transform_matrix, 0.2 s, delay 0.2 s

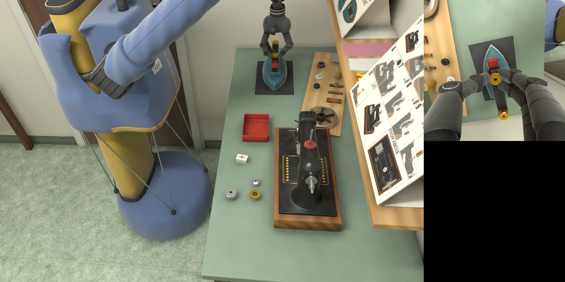R 605 182 937, 0 0 -100, -98 18 0, 16, tips 0 -20 176, 15 17 178, -15 18 177. Base. Camera 702 -1211 1801, -21 68 -70, 97 21 -9
matrix: -0.183 -0.983 -0.004 0.605 -0.983 0.183 -0.004 0.182 0.005 0.003 -1.000 0.937; gripper: 0.016; thumb: 0.000 -0.020 0.176; index: 0.015 0.017 0.178; middle: -0.015 0.018 0.177
base: 0.000 0.000 0.000

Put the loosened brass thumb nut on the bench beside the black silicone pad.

matrix: 0.594 -0.804 -0.004 0.605 -0.804 -0.594 -0.001 0.184 -0.002 0.003 -1.000 0.937; gripper: 0.001; thumb: 0.000 -0.005 0.170; index: 0.015 0.005 0.173; middle: -0.015 0.010 0.174
